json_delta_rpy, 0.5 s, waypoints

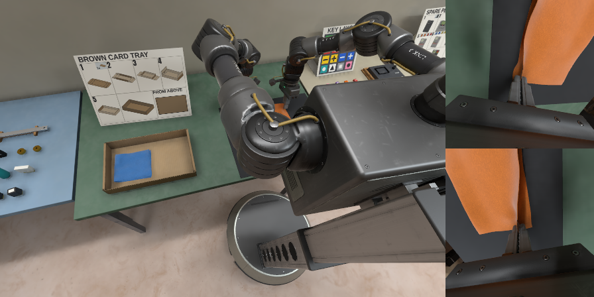R 514 -71 807, -26 -2 -97, 96 6 -26, 2. L 517 162 806, -26 -2 -97, -96 -6 26, 2. Base. Camera -106 390 1606, 47 -12 -88, -17 -98 4

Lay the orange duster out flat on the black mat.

{"right": {"position": {"x": 9.6, "y": -0.3, "z": -1.3}, "rotation": {"roll": 0.2, "pitch": -0.4, "yaw": 0.0}, "grip": 0.18}, "left": {"position": {"x": 7.9, "y": 1.2, "z": -1.3}, "rotation": {"roll": 0.0, "pitch": -3.3, "yaw": 0.0}, "grip": 0.12}, "base": {"forward": -0.1, "left": 0.0, "turn_left": 0.0}}
